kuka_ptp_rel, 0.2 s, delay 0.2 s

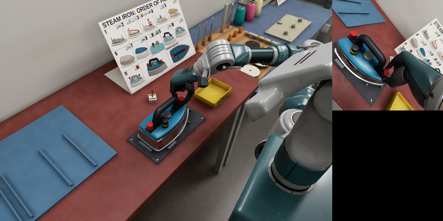R joints 94 87 -80 135 -103 71 -140, 419 -246 104, 0 -1 -100, 98 20 0, 8, tips 16 31 124, 16 62 125, 7 45 62, -10 43 56, -22 41 51. Torso joints 555. Base. Camera 113 308 707, 38 -57 -72, -83 -56 0

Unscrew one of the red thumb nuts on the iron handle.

PTP_REL {A1 -0.11, A2 -0.90, A3 0.17, A4 0.99, A5 -2.52, A6 2.34, A7 5.87}
GRIP(7.9)
